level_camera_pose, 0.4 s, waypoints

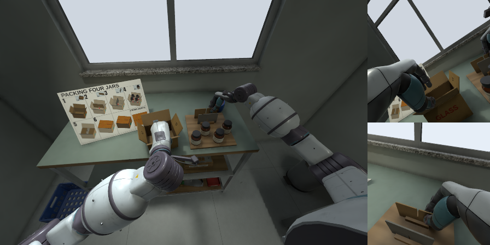R 184 564 670, -41 91 -4, -12 0 99, 0, tips 21 45 153, 29 63 155, 5 64 154. L -96 467 371, -16 83 54, 24 56 -79, 30, tips 22 -33 153, 30 -83 154, 6 -83 154. Base. Head -14 46. Camera 1497, 0 72 70, 100 0 0
R546641418459591496488500599000t500500500i500500500m500500500 L476617343484583554524556421030t500500500i500500500m500500500 B500500500 E500500

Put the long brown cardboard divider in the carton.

R546632418t501511496i500493497m500497499 E500499
